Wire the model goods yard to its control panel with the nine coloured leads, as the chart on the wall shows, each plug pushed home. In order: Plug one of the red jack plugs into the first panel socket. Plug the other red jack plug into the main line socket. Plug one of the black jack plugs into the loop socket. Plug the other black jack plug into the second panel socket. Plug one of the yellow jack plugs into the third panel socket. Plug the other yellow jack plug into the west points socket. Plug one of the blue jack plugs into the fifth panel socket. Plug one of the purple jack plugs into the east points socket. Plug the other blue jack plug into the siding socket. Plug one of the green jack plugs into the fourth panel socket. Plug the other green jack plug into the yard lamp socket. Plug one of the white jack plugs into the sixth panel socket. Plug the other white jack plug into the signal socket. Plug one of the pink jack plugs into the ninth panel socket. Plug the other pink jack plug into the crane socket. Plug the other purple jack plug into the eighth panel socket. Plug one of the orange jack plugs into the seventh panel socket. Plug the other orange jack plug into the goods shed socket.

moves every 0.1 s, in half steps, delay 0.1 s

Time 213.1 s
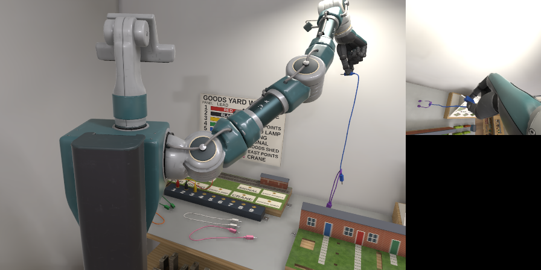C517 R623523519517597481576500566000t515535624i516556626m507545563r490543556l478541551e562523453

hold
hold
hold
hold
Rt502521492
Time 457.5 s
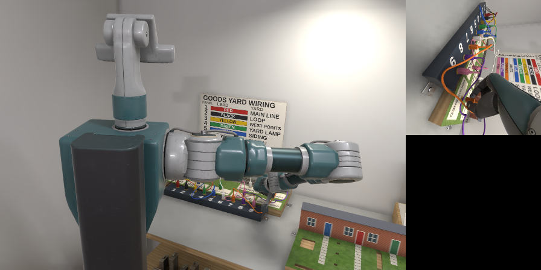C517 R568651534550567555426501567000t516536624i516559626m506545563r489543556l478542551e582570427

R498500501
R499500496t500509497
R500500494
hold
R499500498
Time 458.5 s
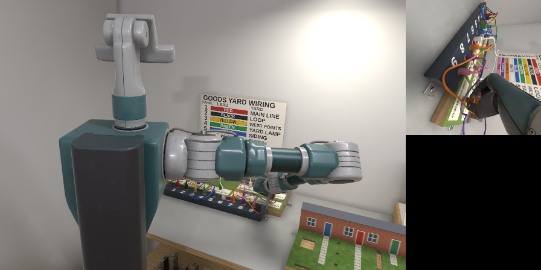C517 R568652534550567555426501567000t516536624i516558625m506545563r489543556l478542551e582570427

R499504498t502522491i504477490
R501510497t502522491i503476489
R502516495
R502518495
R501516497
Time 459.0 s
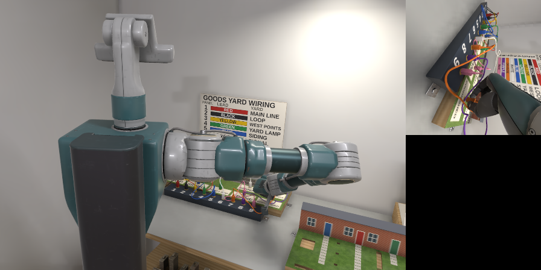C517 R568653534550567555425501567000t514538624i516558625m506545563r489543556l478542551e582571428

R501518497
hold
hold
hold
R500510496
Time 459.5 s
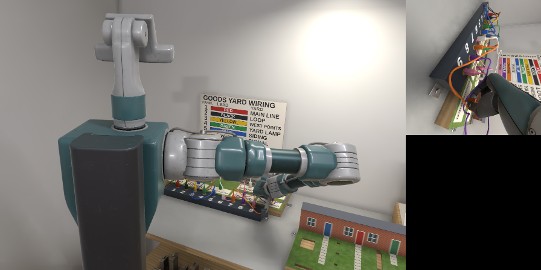C517 R568655534550567555425500567000t514538624i516558625m506545563r489543556l478542551e581572429

R500512496
hold
R501512497
hold
hold
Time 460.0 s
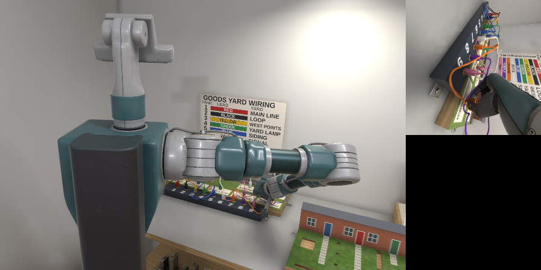C517 R568655534550566556426500567000t513538624i516558625m506545563r489543556l478542551e581572429

R500506496t504521491i504476490
R500502496t503514494i503483493m500500502r500499502l501499502
R500502496t502500499i500497498m500499504r500498505l500499503
Rt501491501i498506500m500497508r501496507l501498507
Rt501490501i499508500m500499509r500498507l500499504
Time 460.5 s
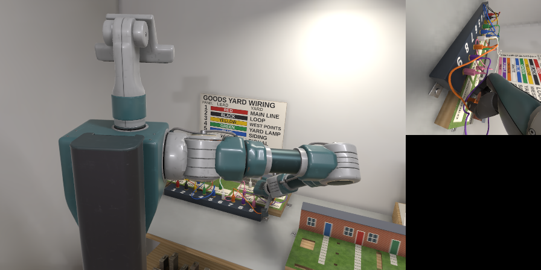C517 R568655534550567555425501567001t514536623i516560625m506544566r490542559l478541553e582572428

Rt501490501i500507500
Rt500495500i500505500r500501503l500500502
Rt500499500i500503500m500500502
Rm500500501
Ri499501500
R496496500t500505499i500497499l501499501
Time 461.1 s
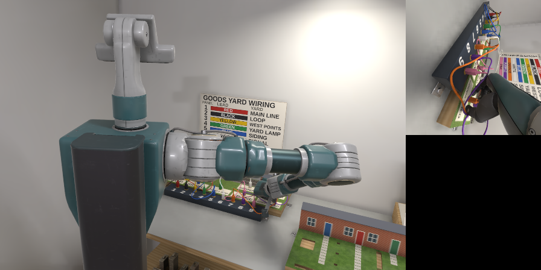C517 R568655533550567555426501567014t515527624i515569625m506543574r490541566l478540559e582572428

Rt501511498i501489498m500500497r500500498l501499499
Rt502517495i503483495r500500497l500500498
Rt501515495i502485495m500500497l501500497
Rt500506498i501493498m500500497r500500497
Rt499497501i499502501m500500497r500500497l501501498
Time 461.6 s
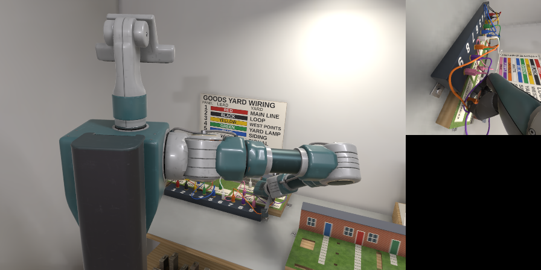C517 R568655534550567555426501567000t516538622i516560623m507543571r490540563l479540556e582572429

R493492494t499495501i499504501r500500498l500500499
R487484488t499488502i499509502m500500501r500500501l500500501
R479470480t500482501i500515501m500501503r500500504l500499504
R474452472t500482501i500515501m500501504r500500504
R473434465m500500502
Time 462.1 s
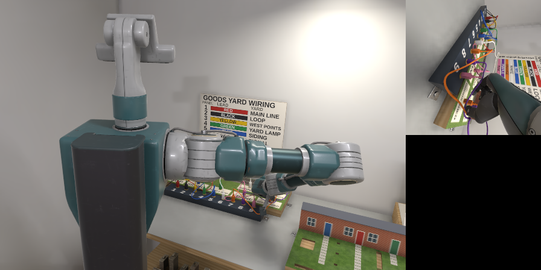C517 R565651531550567555426501567020t515523624i515572625m507544571r490540564l479539558e582570426

R476422466m500499503r500500502l500500501
R485418463497500503500
R497420454494500507500
R503428443490500508500
R507436435489500511500
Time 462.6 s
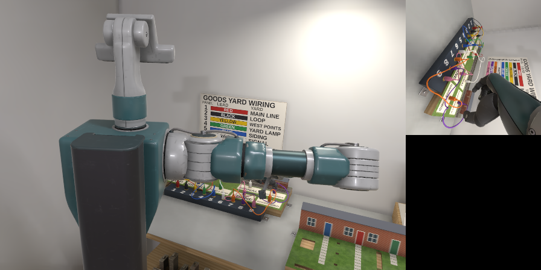C517 R562630520548570553426500567032t515514624i515579626m507543574r490540566l479539559e582566409

R508440428487500511500e481452424
R510442421485500512500e476444421
R510442416485500512500e468452418
R513440418486500514500e463468418
R510442421486500514500e462484425
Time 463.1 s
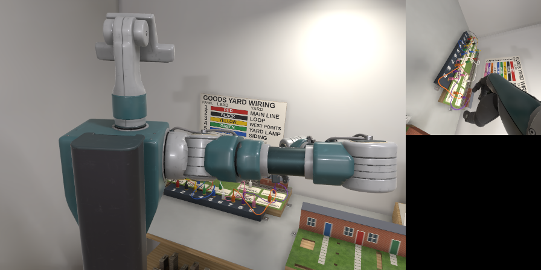C517 R565615499540580544426501567032t515514624i515579626m507543574r490540566l479539559e576555387

R506444429487500511500
R505456442488500509500
R506470461492500507500
R505484479
hold
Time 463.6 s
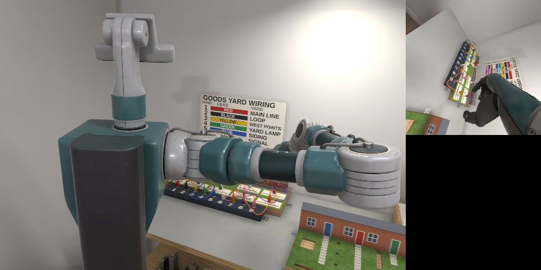C517 R567603483533587537425500566032t515514624i515579626m507543574r490540566l479539559e567552371

R498500501498500501500
hold
hold
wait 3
R498502501
hold
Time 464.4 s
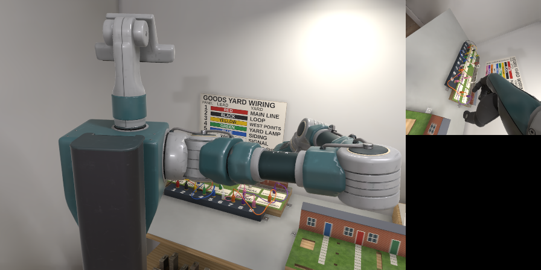C517 R567603483532587536425500566032t515514624i515579626m507543574r490540566l479539559e567553371

hold
hold
hold
hold
hold
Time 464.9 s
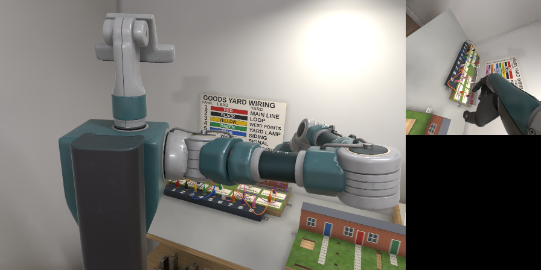C517 R567603483532587536425500566032t515514624i515579626m507543574r490540566l479539559e567553371

hold
hold
hold
hold
hold
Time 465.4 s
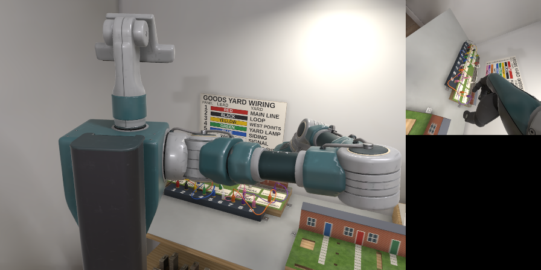C517 R567603483532588536425500566032t515514624i515579626m507543574r490540566l479539559e567553371

done
